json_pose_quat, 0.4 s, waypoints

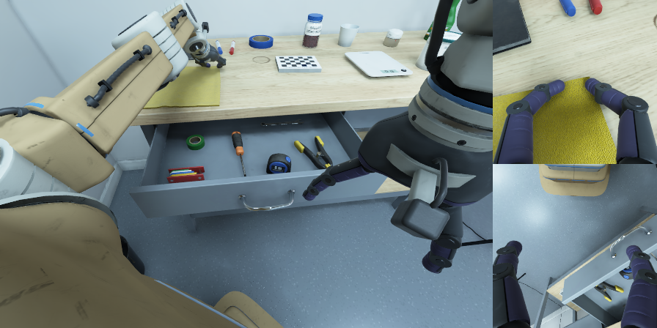R 283 11 258, 0 0 -100, 0 100 0, 126, tips 0 -74 146, 0 74 147. L 660 655 168, 66 39 -64, 51 -86 0, 24, tips 0 21 146, 0 -20 147. Camera 98 52 497, 53 42 -74, 62 -79 0
{"right": {"position": [0.283, 0.011, 0.258], "rotation": [0.001, 0.000, -1.000, 0.001], "gripper": 0.126, "thumb": [0.000, -0.074, 0.146], "index": [0.000, 0.074, 0.147]}, "left": {"position": [0.660, 0.655, 0.168], "rotation": [0.113, -0.873, -0.240, -0.408], "gripper": 0.024, "thumb": [0.000, 0.021, 0.146], "index": [0.000, -0.020, 0.147]}}

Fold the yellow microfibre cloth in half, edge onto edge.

{"right": {"position": [0.284, 0.012, 0.258]}, "left": {"position": [0.659, 0.654, 0.165], "rotation": [0.113, -0.874, -0.240, -0.407], "gripper": 0.015, "thumb": [0.000, 0.016, 0.146], "index": [0.000, -0.015, 0.147]}}
